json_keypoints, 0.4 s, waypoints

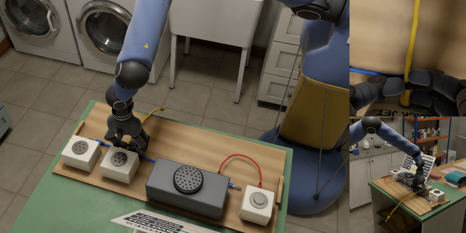R 710 -687 893, -1 0 -100, -13 99 1, 5, tips 0 -16 158, 15 9 160, -15 14 159. Base. Camera 1268 -310 1858, -60 -23 -77, -36 93 1
{"arm": {"points": [711.4, -687.9, 1012.9, 711.3, -699.7, 892.8, 708.1, -675.1, 893.0], "thumb": [0.0, -15.7, 157.7], "index": [15.2, 9.1, 159.8], "middle": [-15.2, 14.2, 159.3]}, "base": [0.0, 0.0, 0.000]}

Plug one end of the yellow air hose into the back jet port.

{"arm": {"points": [715.0, -686.5, 1011.7, 714.4, -696.0, 891.6, 711.8, -676.2, 891.7], "thumb": [0.0, 0.3, 148.7], "index": [15.2, -3.6, 152.7], "middle": [-15.2, 2.0, 153.3]}}
